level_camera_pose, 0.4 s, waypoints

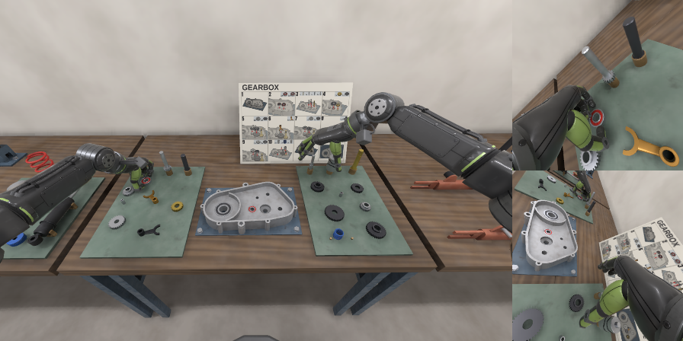R 196 413 479, 0 100 0, -87 0 49, 96, tips 15 -12 123, 21 106 124, 4 106 125, -13 107 122, -28 104 102. L -395 540 512, 0 100 -3, -8 -3 -100, 24, tips 16 -20 107, 16 -74 107, 6 -44 75, -10 -40 67, -21 -39 59. Base. Head 0 43. Camera 536, 0 68 73, 100 0 0
R549603370500600500413500549096t500500500i500500500m500500500r500500500l500500500 L401635378500600497492497400024t500500500i500500500m500500500r500500500l500500500 B500500500 E500500

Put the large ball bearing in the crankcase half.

L401635378500600497492497400018t501497500i500507501 E501500
